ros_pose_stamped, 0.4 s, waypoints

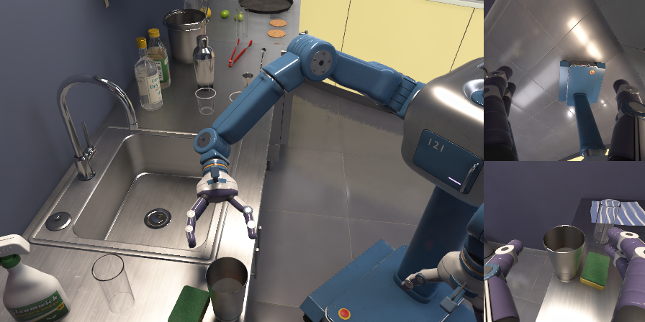R 744 -158 183, 48 84 -26, 87 -49 0, 110, tips 0 -64 145, 12 63 147, -12 63 147. L 547 225 204, 0 0 -100, 0 -100 0, 126, tips 0 75 145, 12 -74 147, -12 -74 147. Camera 1025 277 837, -46 -60 -65, -80 60 0
right_pose: {position: {x: 0.7442, y: -0.1580, z: 0.1828}, orientation: {x: -0.685, y: -0.398, z: -0.527, w: 0.306}}
right_gripper: {position: 0.1095}
right_thumb: {thumb_x: 0.0000, thumb_y: -0.0639, thumb_z: 0.1454}
right_index: {index_x: 0.0115, index_y: 0.0627, index_z: 0.1465}
right_middle: {middle_x: -0.0115, middle_y: 0.0627, middle_z: 0.1466}
left_pose: {position: {x: 0.5466, y: 0.2248, z: 0.2037}, orientation: {x: -1.000, y: 0.000, z: 0.001, w: 0.000}}
left_gripper: {position: 0.1261}
left_thumb: {thumb_x: 0.0000, thumb_y: 0.0752, thumb_z: 0.1454}
left_index: {index_x: 0.0115, index_y: -0.0741, index_z: 0.1465}
left_middle: {middle_x: -0.0115, middle_y: -0.0741, middle_z: 0.1465}

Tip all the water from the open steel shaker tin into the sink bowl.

right_pose: {position: {x: 0.7455, y: -0.1546, z: 0.1748}, orientation: {x: -0.685, y: -0.399, z: -0.527, w: 0.306}}
right_gripper: {position: 0.1080}
right_thumb: {thumb_x: 0.0000, thumb_y: -0.0619, thumb_z: 0.1454}
right_index: {index_x: 0.0115, index_y: 0.0617, index_z: 0.1465}
right_middle: {middle_x: -0.0115, middle_y: 0.0617, middle_z: 0.1465}
left_pose: {position: {x: 0.5464, y: 0.2248, z: 0.2039}, orientation: {x: -1.000, y: 0.000, z: 0.001, w: 0.000}}
